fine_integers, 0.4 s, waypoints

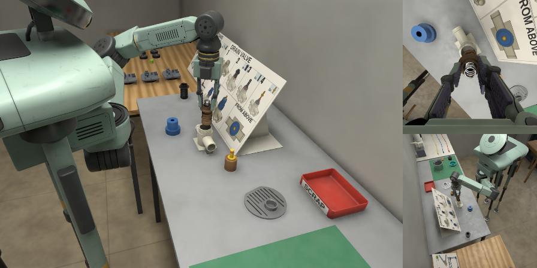R 578 22 176, 0 0 -100, 64 -77 0, 30. Base. Camera 58 -619 611, 51 65 -56, 80 -60 2
57827,2181,17560,29530,10667,41,2992,0,0,0

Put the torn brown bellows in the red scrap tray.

59997,-12125,19255,29536,10660,39,2042,-3,18,0
